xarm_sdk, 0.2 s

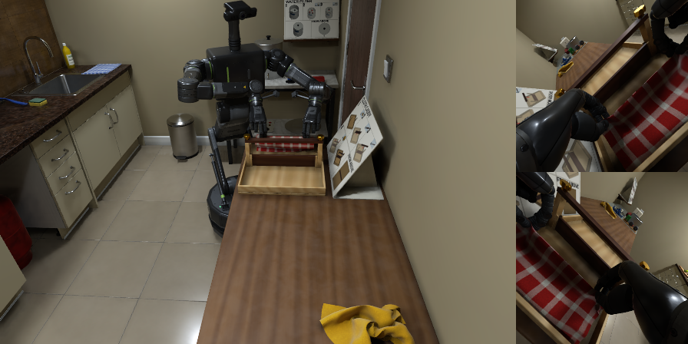R 488 -20 95, 10 -2 -99, 97 -20 10, 0, tips 17 44 122, 24 56 125, 6 55 124, -10 43 56, -22 41 51. L 576 169 93, 8 -6 -99, -79 60 -10, 0, tips 16 -44 122, 24 -57 125, 6 -57 125, -10 -43 56, -22 -42 51. Base. Camera 1888 -481 833, -81 25 -54, 32 95 -4
right.set_servo_cartesian([488.3, -20.2, 94.9, 174.2, 0.0, 78.3])
right.set_gripper_position(0)
right.move_thumb(16.8, 43.9, 121.9)
right.move_index(24.0, 55.7, 124.7)
right.move_middle(5.8, 55.0, 124.0)
right.move_ring(-10.0, 43.3, 55.8)
right.move_little(-21.8, 41.5, 51.2)
left.set_servo_cartesian([576.0, 168.9, 92.8, -174.0, 0.1, -127.0])
left.set_gripper_position(0)
left.move_thumb(16.1, -44.1, 122.2)
left.move_index(23.8, -57.3, 125.0)
left.move_middle(6.1, -56.9, 124.9)
left.move_ring(-10.0, -42.9, 55.9)
left.move_little(-21.8, -41.9, 50.8)
base.move(0.0, 0.0, 0.0)

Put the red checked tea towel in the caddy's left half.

right.set_servo_cartesian([495.1, -23.5, 87.8, 174.1, 0.0, 78.3])
right.move_thumb(16.7, 52.6, 118.8)
right.move_index(22.3, 48.3, 121.9)
right.move_middle(5.4, 50.1, 121.8)
right.move_ring(-10.2, 43.6, 55.5)
right.move_little(-21.2, 40.7, 51.5)
left.set_servo_cartesian([582.8, 165.6, 85.4, -173.9, 0.2, -127.0])
left.move_thumb(16.3, -54.5, 118.0)
left.move_index(21.8, -50.5, 122.8)
left.move_middle(5.4, -50.5, 121.8)
left.move_ring(-10.1, -42.5, 55.9)
left.move_little(-21.3, -41.6, 50.9)
base.move(0.1, 0.0, 0.0)
